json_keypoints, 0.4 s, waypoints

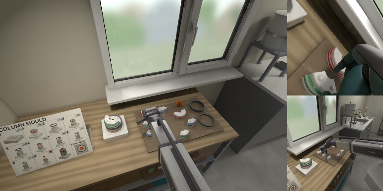R 608 427 80, 12 -13 -98, 73 68 0, 21, tips 15 19 122, 15 75 123, 6 36 87, -8 31 78, -19 32 70. Base. Camera 30 206 883, 68 30 -68, 40 -92 0
{"arm": {"points": [593.2, 442.7, 198.0, 592.4, 412.6, 80.0, 622.8, 440.7, 79.9], "thumb": [15.1, 19.3, 122.0], "index": [15.4, 75.2, 123.0], "middle": [6.2, 36.1, 86.6], "ring": [-8.5, 31.3, 77.9], "little": [-18.6, 32.3, 70.2]}, "base": [0.0, 0.0, 0.000]}

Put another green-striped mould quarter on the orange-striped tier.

{"arm": {"points": [591.4, 443.0, 174.2, 590.6, 412.9, 56.2, 621.0, 441.0, 56.1], "thumb": [14.7, 18.6, 122.0], "index": [14.8, 75.2, 122.9], "middle": [6.1, 36.5, 86.8], "ring": [-8.6, 30.7, 77.2], "little": [-18.3, 32.5, 70.6]}, "base": [0.0, 0.1, 0.000]}
